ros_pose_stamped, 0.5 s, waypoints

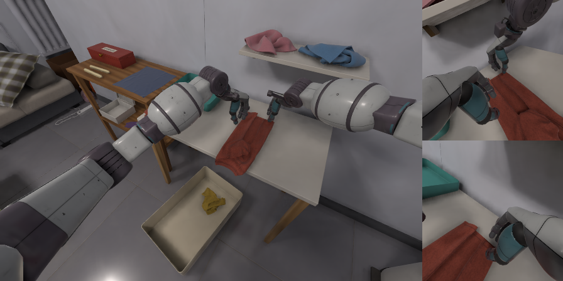R 960 -136 798, 1 17 -99, 100 -7 0, 29, tips 21 33 153, 30 82 154, 6 82 155. L 852 19 845, -9 -15 -99, -86 51 0, 28, tips 21 -34 153, 30 -82 155, 6 -83 155. Base. Head 12 48. Camera 216 17 1380, 66 14 -74, 21 -98 0
right_pose: {position: {x: 0.9602, y: -0.1358, z: 0.7976}, orientation: {x: -0.729, y: -0.680, z: -0.062, w: 0.058}}
right_gripper: {position: 0.0286}
right_thumb: {thumb_x: 0.0214, thumb_y: 0.0333, thumb_z: 0.1534}
right_index: {index_x: 0.0299, index_y: 0.0825, index_z: 0.1544}
right_middle: {middle_x: 0.0059, middle_y: 0.0823, middle_z: 0.1548}
left_pose: {position: {x: 0.8516, y: 0.0192, z: 0.8447}, orientation: {x: 0.491, y: -0.867, z: 0.042, w: 0.075}}
left_gripper: {position: 0.0281}
left_thumb: {thumb_x: 0.0210, thumb_y: -0.0338, thumb_z: 0.1532}
left_index: {index_x: 0.0296, index_y: -0.0819, index_z: 0.1550}
left_middle: {middle_x: 0.0057, middle_y: -0.0827, middle_z: 0.1545}
base: {forward: 0.0000, left: 0.0000, turn_left: 0.000}
head: {pan: 0.209, tilt: 0.837}

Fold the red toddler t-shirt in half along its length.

right_pose: {position: {x: 0.9711, y: -0.1395, z: 0.7914}, orientation: {x: -0.750, y: -0.653, z: -0.067, w: 0.077}}
right_gripper: {position: 0.0283}
right_thumb: {thumb_x: 0.0215, thumb_y: 0.0332, thumb_z: 0.1534}
right_index: {index_x: 0.0299, index_y: 0.0823, index_z: 0.1544}
right_middle: {middle_x: 0.0059, middle_y: 0.0829, middle_z: 0.1548}
left_pose: {position: {x: 0.9737, y: -0.0295, z: 0.8120}, orientation: {x: 0.504, y: -0.858, z: 0.042, w: 0.094}}
left_gripper: {position: 0.0278}
left_thumb: {thumb_x: 0.0212, thumb_y: -0.0334, thumb_z: 0.1532}
left_index: {index_x: 0.0295, index_y: -0.0825, index_z: 0.1550}
left_middle: {middle_x: 0.0057, middle_y: -0.0825, middle_z: 0.1546}
head: {pan: 0.209, tilt: 0.838}
